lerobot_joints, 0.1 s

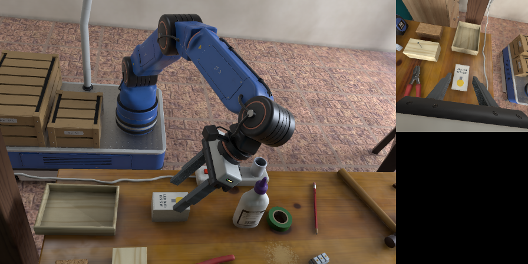R joints 76 41 46 -32 100 -80, 344 -937 77, -53 0 -84, -1 100 0, 66. Camera 219 -1416 726, 20 71 -67, 98 -13 16
{"j1.pos": 75.8, "j2.pos": 40.5, "j3.pos": 45.7, "j4.pos": -31.8, "j5.pos": 100.4, "j6.pos": -80.3, "grip.pos": 51}

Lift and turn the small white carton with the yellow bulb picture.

{"j1.pos": 76.7, "j2.pos": 39.6, "j3.pos": 50.7, "j4.pos": -31.6, "j5.pos": 96.5, "j6.pos": -78.8, "grip.pos": 57}
